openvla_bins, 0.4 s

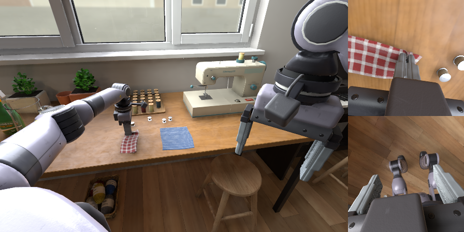R 174 73 290, 0 85 52, 82 30 -49, 94. L -216 77 763, 0 85 52, -18 -52 84, 3. Camera 1229, 0 -85 -52

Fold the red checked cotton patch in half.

128 128 128 128 128 128 255 128 120 120 139 127 130 14
